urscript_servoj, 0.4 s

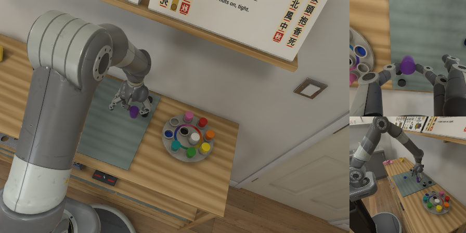R joints 3 35 3 104 -15 48 -103, 601 -8 120, 0 -1 -100, -3 100 -1, 35, tips 0 -31 175, 30 94 176, 0 28 177, -30 97 176. Torso joints 805. Base. Camera 85 -201 926, 57 1 -82, 29 -94 19
servoj([0.0479, 0.6033, 0.0437, 1.8207, -0.2638, 0.8336, -1.7915])
rq_move(196)
set_thumb([0.000, -0.031, 0.175])
set_index([0.030, 0.094, 0.176])
set_middle([0.000, 0.028, 0.177])
set_ring([-0.030, 0.097, 0.176])
set_torso([0.805])
set_base([0.000, 0.000, 0.0000])

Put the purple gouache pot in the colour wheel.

servoj([0.1580, 0.6610, 0.0334, 1.7097, -0.2719, 0.8989, -1.8922])
rq_move(220)
set_thumb([0.000, -0.018, 0.171])
set_index([0.030, 0.095, 0.176])
set_middle([0.000, 0.009, 0.171])
set_ring([-0.030, 0.096, 0.176])
set_base([0.000, 0.000, 0.0003])
